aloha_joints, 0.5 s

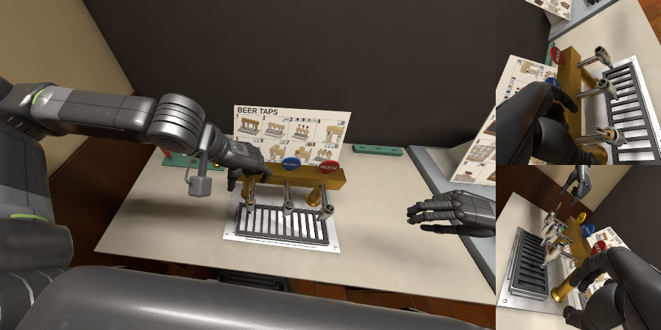R joints 105 114 -110 112 143 -71 -84, 251 -387 222, 14 38 -91, 31 86 41, 26, tips 15 26 124, 24 67 126, 7 68 126, -10 40 66, -21 39 60. L joints 101 46 -91 138 81 -55 30, 288 34 261, 0 0 -100, -37 93 0, 47, tips 15 -3 127, 15 -87 122, 6 -44 74, -10 -40 66, -22 -40 59. Torso joints 318. Base. Head 7 52. Camera 76 6 622, 60 7 -80, 12 -99 0
[1.763, 0.795, -1.593, 2.411, 1.416, -0.962, 0.518, 0.49, 0.015, -0.003, 0.127, 0.015, -0.087, 0.122, 0.006, -0.044, 0.074, -0.010, -0.040, 0.066, -0.022, -0.040, 0.059, 1.840, 1.991, -1.916, 1.953, 2.491, -1.244, -1.468, 0.27, 0.015, 0.026, 0.124, 0.024, 0.067, 0.126, 0.007, 0.068, 0.126, -0.010, 0.040, 0.066, -0.021, 0.039, 0.060, 0.318, 0.000, 0.000, 0.000, 0.119, 0.902]

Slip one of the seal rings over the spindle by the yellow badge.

[1.761, 0.965, -1.587, 2.253, 1.520, -0.986, 0.333, 0.31, 0.016, -0.015, 0.109, 0.016, -0.074, 0.108, 0.006, -0.044, 0.073, -0.010, -0.040, 0.066, -0.022, -0.040, 0.059, 1.840, 1.991, -1.917, 1.952, 2.491, -1.245, -1.470, 0.27, 0.015, 0.025, 0.124, 0.024, 0.066, 0.126, 0.007, 0.068, 0.126, -0.010, 0.040, 0.066, -0.021, 0.039, 0.060, 0.318, 0.000, 0.000, 0.000, 0.116, 0.902]
